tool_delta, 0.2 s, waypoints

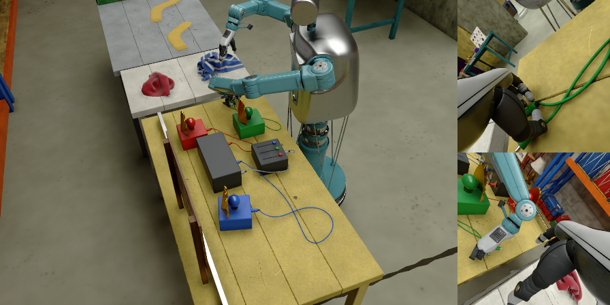R -69 1127 1813, 0 100 0, -67 0 -74, 71, tips 15 -12 123, 16 105 124, 6 44 74. L -49 1364 1711, -4 100 7, -73 2 -68, 9, tips 17 -30 106, 18 -65 107, 7 -43 74. Base. Camera 2159, -4 71 70, 100 6 0

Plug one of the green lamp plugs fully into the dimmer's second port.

R500500500500500500499t500500500i500500500m500500500 L500500501500500500501t500501500i500501500m500500500
